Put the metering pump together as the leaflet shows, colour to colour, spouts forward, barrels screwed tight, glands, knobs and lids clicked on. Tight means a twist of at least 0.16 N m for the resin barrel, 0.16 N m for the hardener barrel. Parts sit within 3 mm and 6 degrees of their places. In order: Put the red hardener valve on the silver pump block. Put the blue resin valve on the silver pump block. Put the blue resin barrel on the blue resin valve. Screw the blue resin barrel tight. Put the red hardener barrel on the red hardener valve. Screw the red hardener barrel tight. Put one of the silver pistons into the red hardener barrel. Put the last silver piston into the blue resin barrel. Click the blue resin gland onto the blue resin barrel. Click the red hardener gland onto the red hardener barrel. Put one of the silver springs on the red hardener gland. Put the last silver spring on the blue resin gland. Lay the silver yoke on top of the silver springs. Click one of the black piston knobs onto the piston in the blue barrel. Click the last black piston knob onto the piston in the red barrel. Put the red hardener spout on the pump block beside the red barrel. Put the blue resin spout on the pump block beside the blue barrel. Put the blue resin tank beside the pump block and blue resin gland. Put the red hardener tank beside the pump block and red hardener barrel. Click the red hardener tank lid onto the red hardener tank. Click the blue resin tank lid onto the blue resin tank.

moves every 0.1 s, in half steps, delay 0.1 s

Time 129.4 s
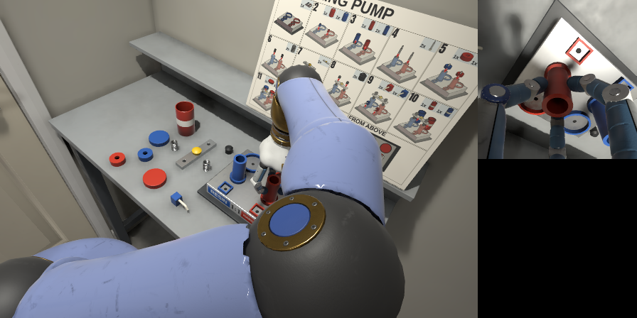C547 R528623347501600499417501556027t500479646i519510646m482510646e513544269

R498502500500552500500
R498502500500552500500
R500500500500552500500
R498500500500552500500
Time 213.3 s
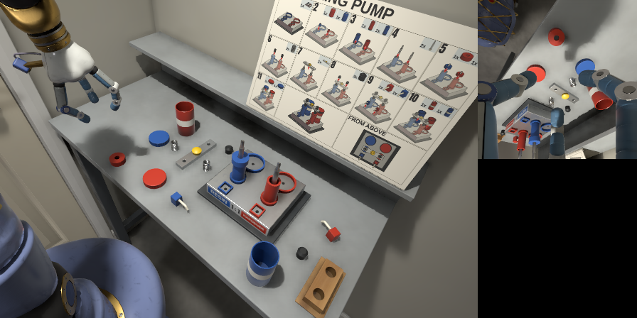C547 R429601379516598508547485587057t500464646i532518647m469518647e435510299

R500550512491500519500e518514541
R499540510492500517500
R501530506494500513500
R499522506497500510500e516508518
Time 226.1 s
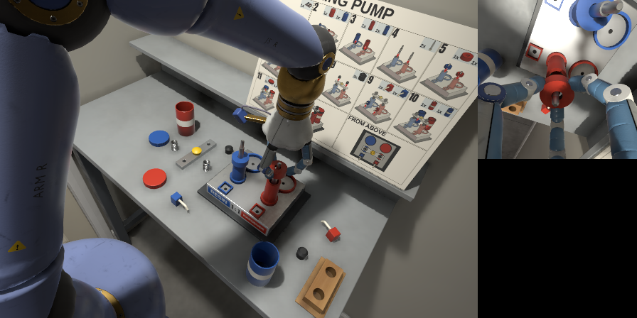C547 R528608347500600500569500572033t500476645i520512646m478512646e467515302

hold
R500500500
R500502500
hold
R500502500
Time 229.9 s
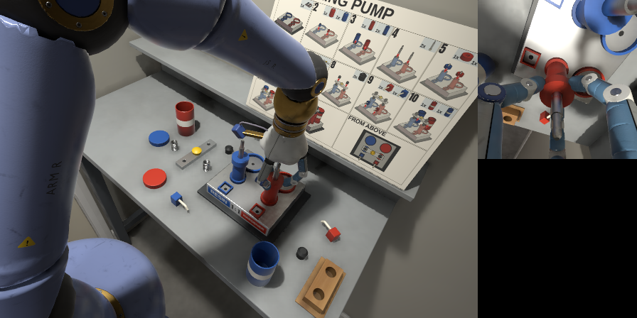C547 R528617347500600501569499572033t500476645i520512646m478513646e469517305

R500500500
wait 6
R500502500
R500504500
hold
R500504500
hold
hold
R500502500
R500500500
R500498500
hold
R500496500
hold
hold
hold
hold
hold
R500498500t500513495i480489490m519489491
R500500500t500501500i499500500m501500500
Rt500499500i501500500m499500500
Rt500499500i501501500m499501500
Rt500499499i501501499m499501499
Rt500498499i502501499m499501499
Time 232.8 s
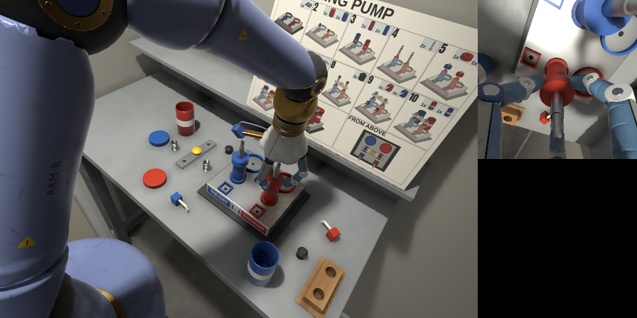C547 R528617347500600501569499572038t500473646i522513647m476514646e469517305

Rt500492500i508505500m494504500
Rt500492501
R500494500t500495501i506503500
R502486500
R500472498i501500500
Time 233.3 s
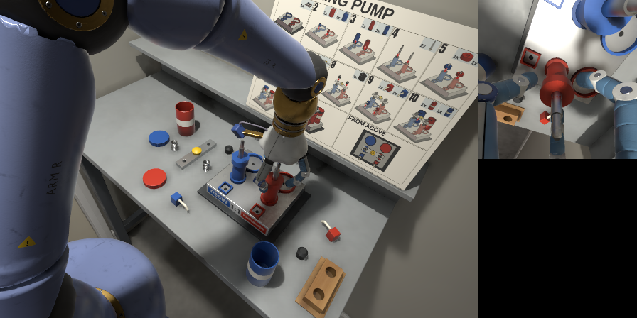C547 R528617347500600501569499572053t500465646i529517646m471517646e469516305

R500460498
R500446498
R500436500
R497424504
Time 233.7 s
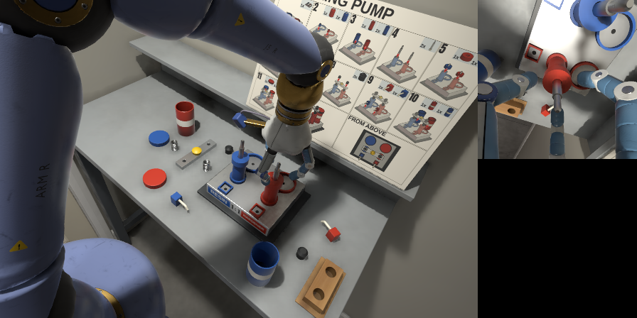C547 R528609347500600501570499572054t500465646i530517646m470517646e467515302

R488424510
R468444526
R449468543
R440484552
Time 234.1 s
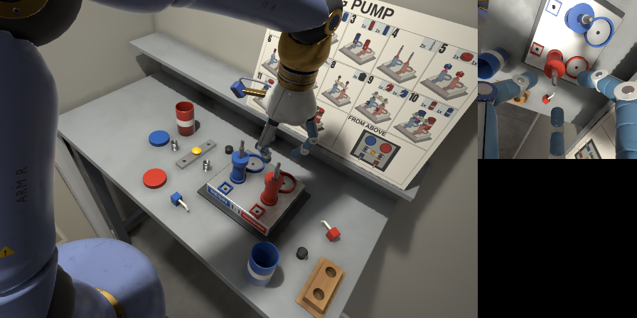C547 R525594349500600501570499572054t500465646i530517646m470517646e463513299

R436494556
R436500556
R436500556
R436500556
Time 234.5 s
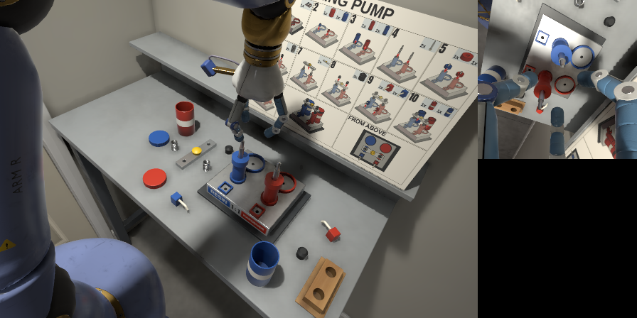C547 R511592361500600500570499572054t500465646i530517646m470517646e459512300

R436502554
R436512554500500502500
R438524552
R449544543
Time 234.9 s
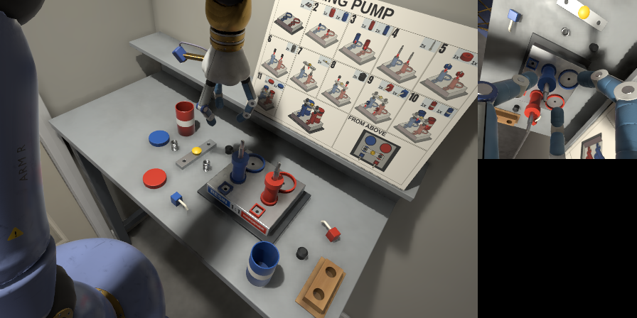C547 R497593372500600500570500572054t500465646i530517646m470517646e456513304

R464564527
R480576515
R491582505
R498584500
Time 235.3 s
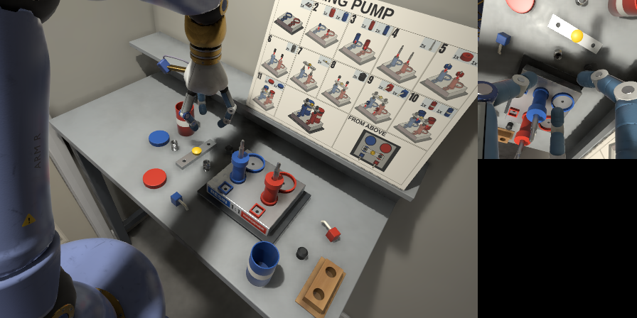C547 R489606379500600500570500572054t500465646i530517646m470517646e456515310

R500584498
R500576498
R500568498
R502558500
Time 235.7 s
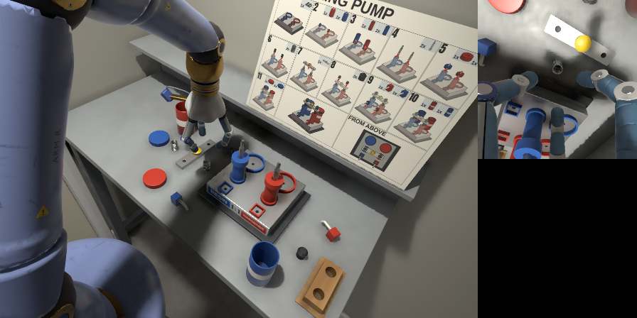C547 R488623379500600500570501572054t500465646i530517646m470517646e458519316

R502546500500500500500
R500530500
R500516500
R500506498
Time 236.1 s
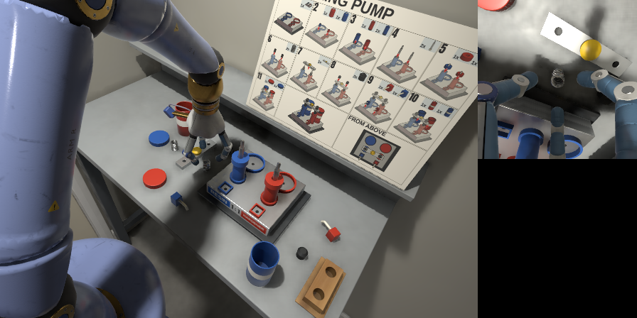C547 R489634379499600499569501572054t500465646i530517646m470517646e460522321

R500502498
hold
hold
R500504500t500504500i495498500m504498500
R500510502t500510500i491495500m509495500
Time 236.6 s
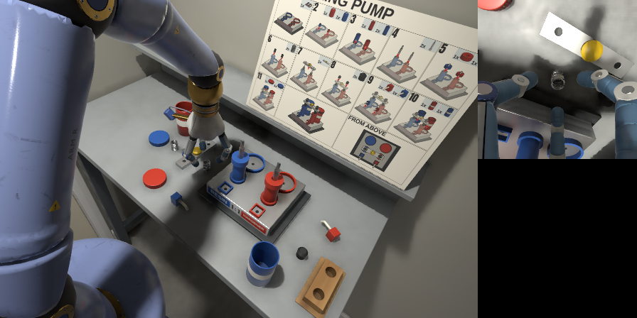C547 R489635379500600500570501572054t500465646i530517646m470517646e460523321

R500516502t500506499i491495498m509495498
R500518500t500500501i499499500m500499500
R500520498t500502500i498499500m502499500
R500520500t500508498i491494497m509495497
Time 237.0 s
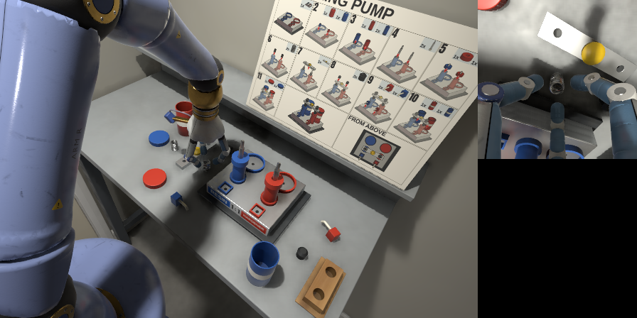C547 R489638379500600500570501572038t500472646i522513646m477513645e461524323

R500516500t500520492i476486488m524486488
R500512500t500501501i500500501m500500501
R500508500t500504499i495497498m505497498
R500506500t500492504i511507505m490506505
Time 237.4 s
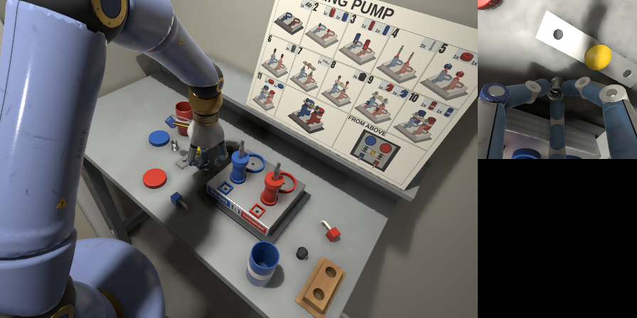C547 R489641379500600500570501572016t500482643i513507642m487507642e461525324

Rt500495502i507505503m493504503
R500500500i507505503
Rm497502501
Ri501500500
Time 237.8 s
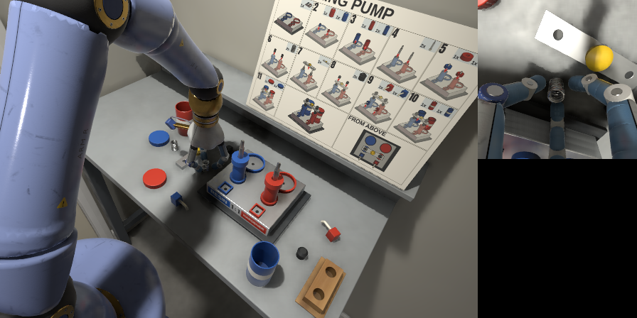C547 R489642379500600500570501572033t500475647i521513646m479512646e462526325

Rt500503500i498498500m502499500
Rt500506500i496497500m504498500
hold
Rt500505500i496498500m504498500
Rt500505500i496498500m504497500
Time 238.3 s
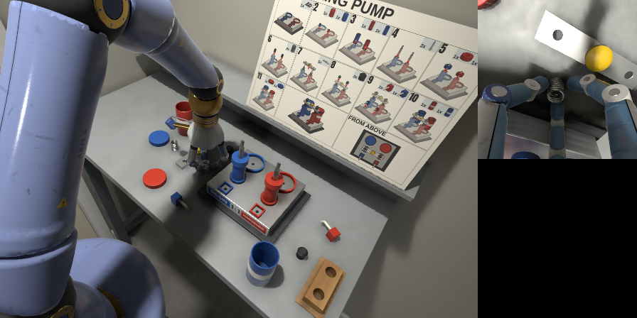C547 R489642379500600500570501572027t500480647i519511647m481511647e462526325

Rt500505500i496498500m504497500
Rt500506500i496497500m504497500
Rt500506500i496497500m505498500
Rt500502499i498499499m503499499
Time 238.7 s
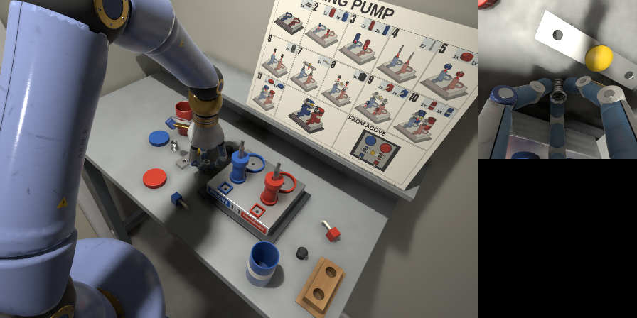C547 R489642379500600500570501572018t500485647i515509647m484509647e462526325

Rt500505497i493496496m507496496
Rt500508495i489494493m511493493
Rt500509495i488493493
Ri489494494
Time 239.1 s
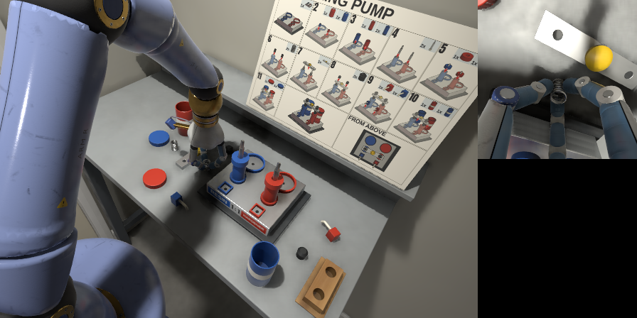C547 R489642379500600500570501572015t500486647i514508646m486508647e462526325

Ri490494495
R500494500
R500486500
R500472500
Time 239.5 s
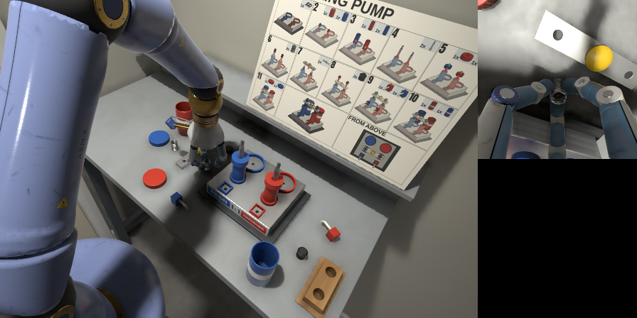C547 R489642379500600500570501572015t500486646i514508646m486508646e461525325

R500460500
R500446500
R500434500
R498422500
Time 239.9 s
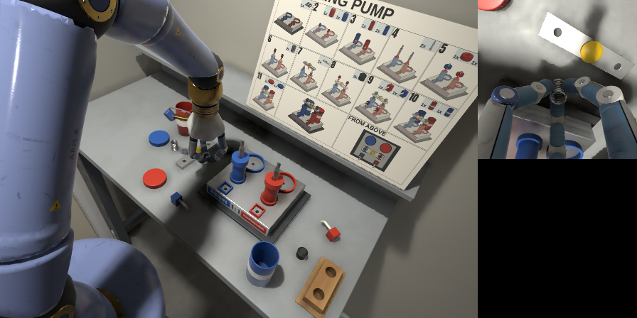C547 R489634379500600500569500572015t500486646i514508646m486508646e460522321

R498418500
R500414500
R502414500
R502414498
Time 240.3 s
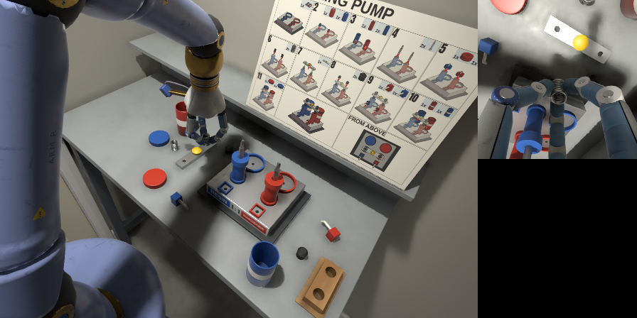C547 R488616379500600500570500572015t500486646i514508646m486508646e457517313

R505416497
R516420488
R527428478
R543452464
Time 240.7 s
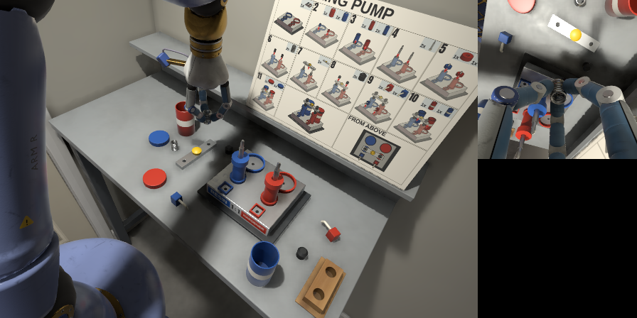C547 R490598378500600500570500572015t500486646i514508646m486508646e455514307

R555474451
R564490444
R567498443
R564500444
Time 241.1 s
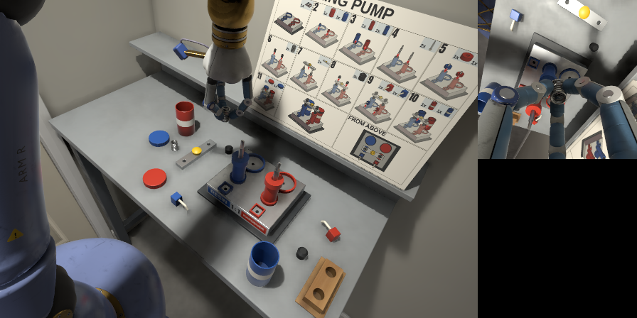C547 R501591369499600500569500572015t500486646i514508646m486508646e457512302

R566500445
R567500443
R567500443
R560500448
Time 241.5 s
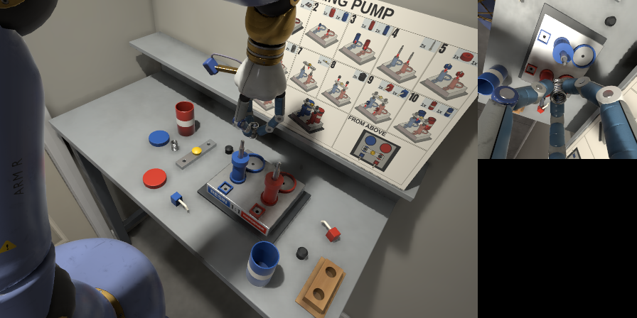C547 R515591357499600500569501572015t500486646i514508646m486508646e460512299

R553504455
R539516469
R523526483
R507524493
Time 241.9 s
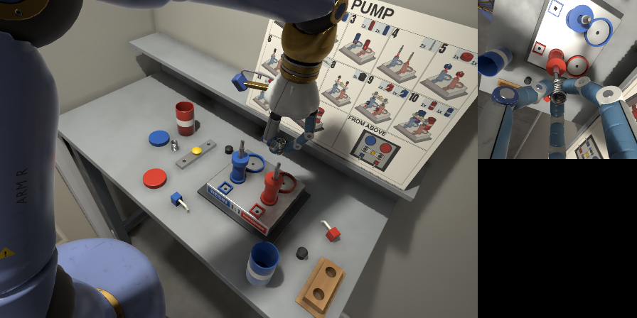C547 R527592347499600500570501572015t500486646i514508646m486508646e464513299

R502516498
R500508500
R500504500
hold
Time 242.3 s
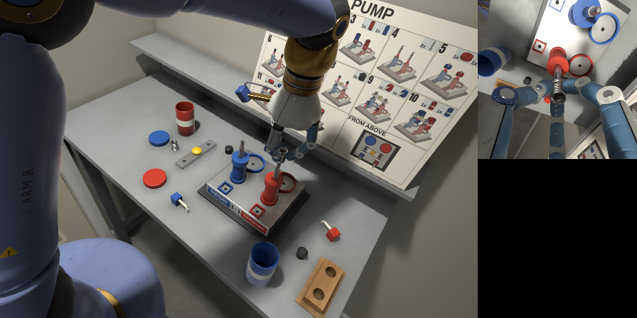C547 R528596347499600500570501572015t500486646i514508646m486508646e465513299

hold
hold
R500502500
R500504500
R500506500
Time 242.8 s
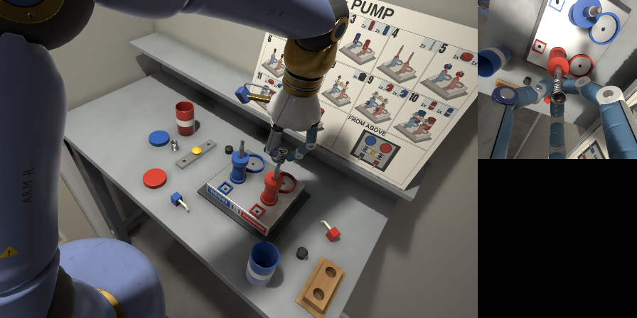C547 R528597346500600500570501572015t500486646i514508646m486508646e465513299

R500508500
R500510500
R500512500
R500512500
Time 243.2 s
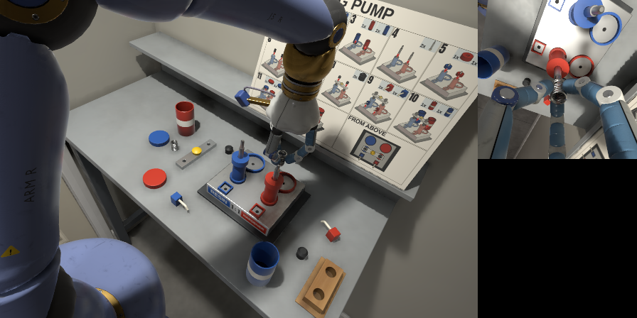C547 R528599347500600500570501572015t500486646i514508646m486508646e466514300

R500512500
R500512500t500508496i489495494
R500510500
R500508500
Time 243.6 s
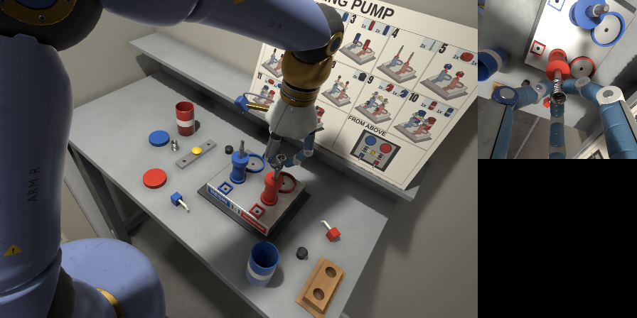C547 R528602347499600500570501572015t500486646i513508646m486508646e466514300

R500508500
R500508500
R500508500
R498506500
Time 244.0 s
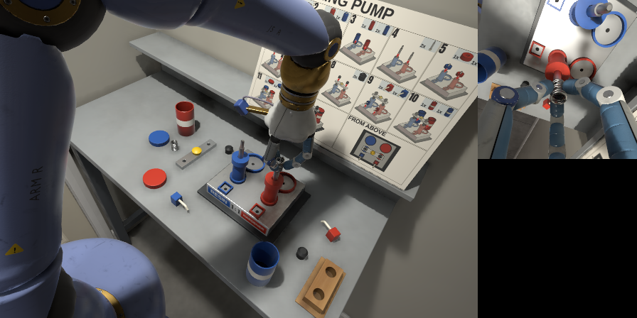C547 R528603347500600500570500572015t500486646i513508646m486508646e466514301

R498504500
R500502500
R500504500
R500506500
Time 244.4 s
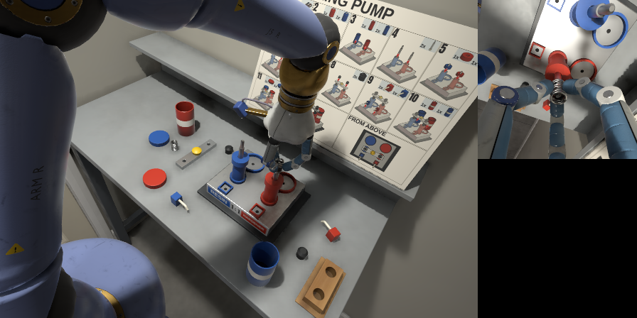C547 R528604347500600500569501572015t500486646i513508646m486508646e467514301

R500506500
R502508498
R502512498
R500512500i490494495m511494494
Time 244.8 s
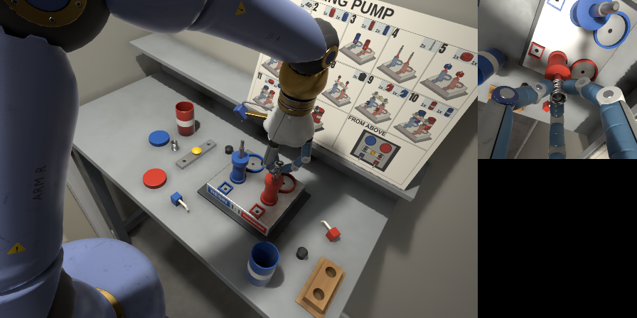C547 R528606347500600500570501572015t500486646i513508646m486508646e467515301

R498512500
R498510500
R500510500
R500510500
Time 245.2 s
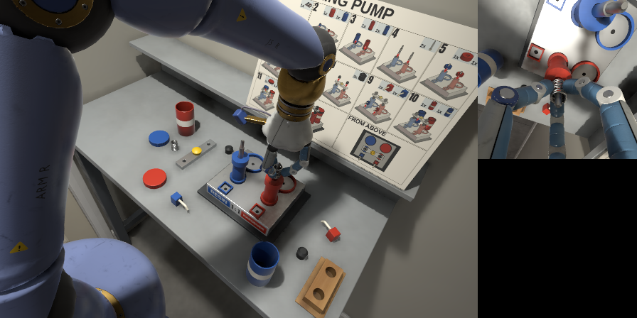C547 R528609347500600500570501572015t500486646i513508646m486508646e468515302

R500508500
R500504500
R500502500
R500502500
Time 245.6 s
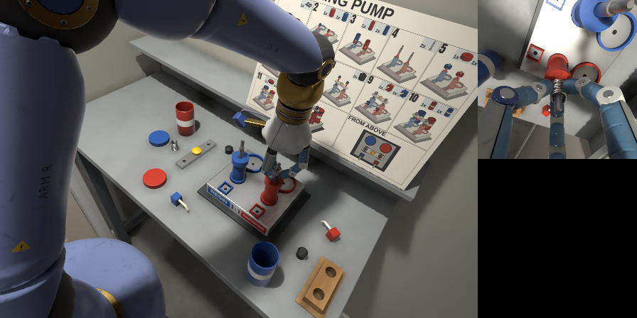C547 R528610347500600500570501572015t500486646i513508646m486508646e468515302

R500502500
R500502500
R500502500
R500502500
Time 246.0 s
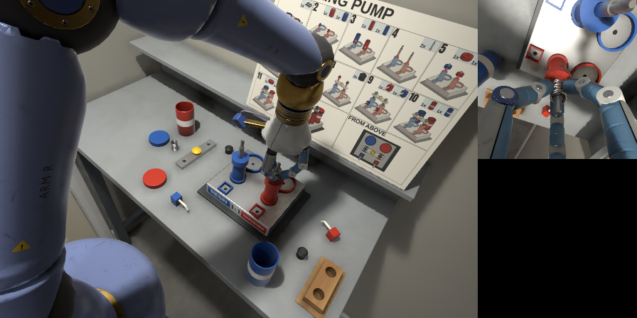C547 R528611347500600500570501572015t500486646i513508646m486508646e468515302

R500502500
R500504500
hold
R500500500
hold
R500500500
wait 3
Rt500505498i493495497m508496497
Rt500502499i498499499m502499499
Rt500499500i501500500m499500500
Rt500499500i501501500m499501500
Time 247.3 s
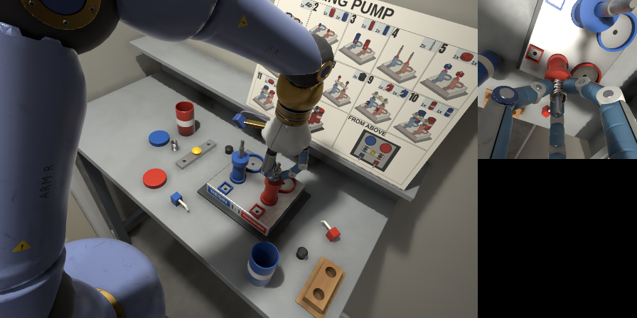C547 R528611347500600500570501572017t500485646i514509646m485508646e468515303

Rt500498500i502501500m499501500
Rt500498500i502501500m498501500
Rt500492500i505503500m494503500
Rm495503500
Rm497502500
hold
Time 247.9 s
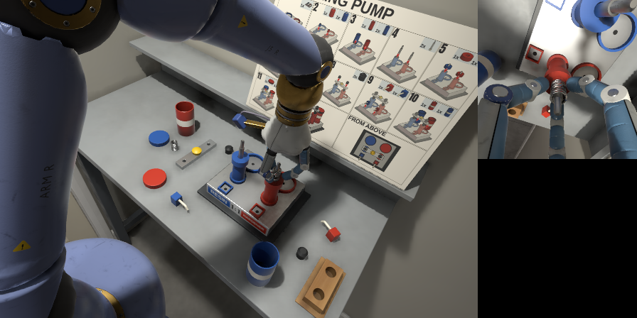C547 R528611347500600500570501572028t500478647i519511646m480511646e468515303

hold
hold
R500494500
R500486500
R500474498500498500500
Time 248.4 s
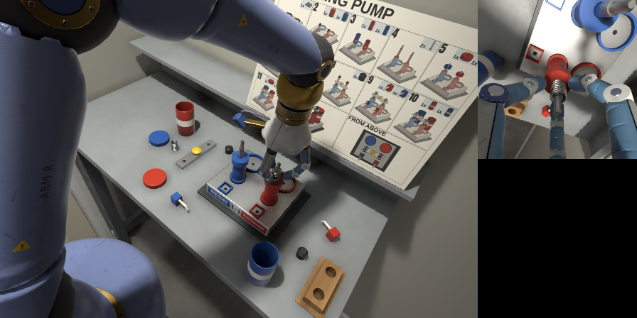C547 R528610347500600500570501572031t500476647i520512647m479512646e468515303

R502460498
R500446500
R496438501500498500500
R482438514
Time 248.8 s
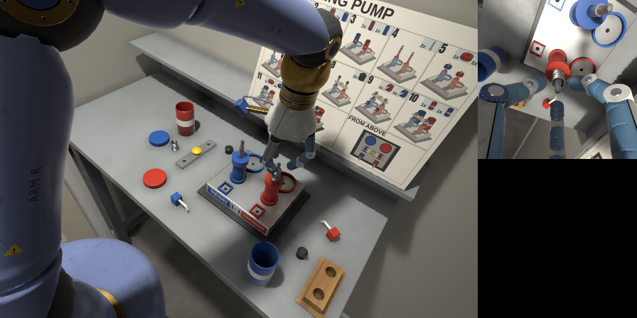C547 R528601347500600500569500573031t500476647i520512647m479512646e466514300

R466448527500498500500
R447470543500496500500
R438492550
R436502554500498502500
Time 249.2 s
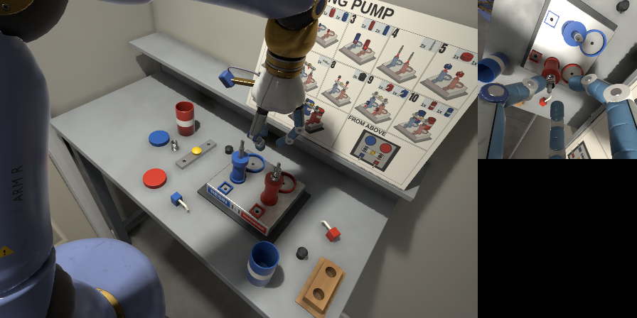C547 R519592353500600500567500574031t500476647i520512647m479512646e462512298

R436504554500498502500
R436504554500496500500
R436504552
R436504554500498500500
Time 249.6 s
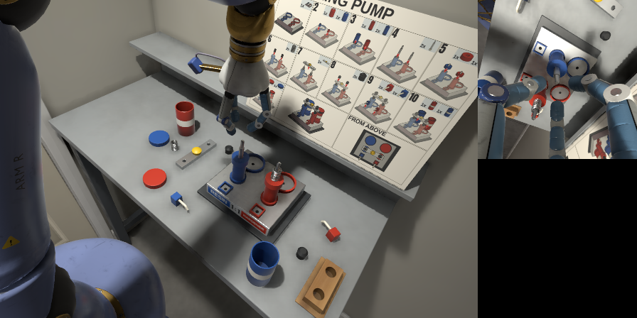C547 R505593364500600500566500575031t500476647i520512647m479512646e459512300

R436504554500496502500
R434506553
R436508552502498500500
R436512550502498500500
